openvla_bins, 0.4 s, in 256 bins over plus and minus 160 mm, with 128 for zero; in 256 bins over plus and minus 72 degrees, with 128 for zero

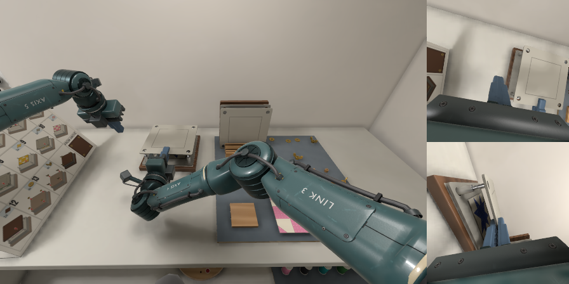R -160 33 641, 4 -61 79, 0 -79 -61, 4. L -319 -45 638, 9 46 88, 100 -5 -8, 0. Base. Head -12 38. Camera 494, 0 -79 -61

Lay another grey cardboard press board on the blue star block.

129 133 132 127 128 128 0 128 128 128 128 128 128 0 128 128 128 128 128
